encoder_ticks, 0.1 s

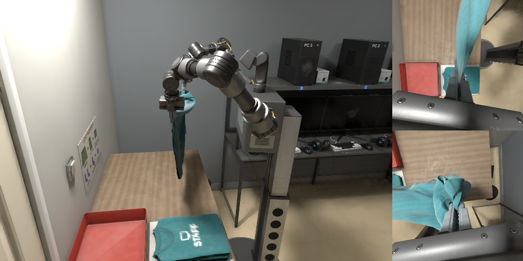R joints 151 40 -130 112 -71 35 -41, 478 -324 592, 16 5 -99, 27 -96 0, 7. L joints 144 30 -126 108 -53 46 -99, 481 185 585, 0 -26 -97, -100 4 -1, 3. Torso joints 920. Base. Camera 332 1342 1025, 3 -92 -39, -100 -4 2
3771,2505,570,3317,1235,2448,1578,7,3690,2393,620,3273,1445,2567,919,3,920,0,0,2048

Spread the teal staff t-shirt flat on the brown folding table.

3771,2504,569,3317,1235,2448,1578,4,3690,2394,620,3273,1445,2567,920,0,920,0,0,2048
